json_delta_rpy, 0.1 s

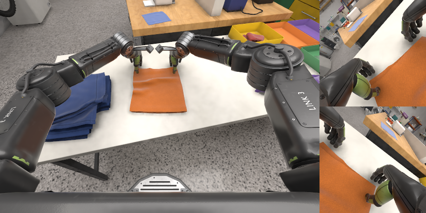R 688 -73 23, 0 0 -100, 99 12 0, 44, tips 15 17 124, 21 76 125, 4 77 125, -13 77 121, -28 79 109. L 689 115 24, 0 0 -100, -99 11 0, 43, tips 15 -18 124, 21 -76 125, 4 -76 125, -12 -77 122, -28 -79 109. Base. Head 0 55. Camera 96 0 506, 57 0 -82, 0 -100 0

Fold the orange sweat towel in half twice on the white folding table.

{"right": {"position": {"x": 0.4, "y": 0.3, "z": -1.2}}, "left": {"position": {"x": -0.4, "y": 0.0, "z": -1.3}}}
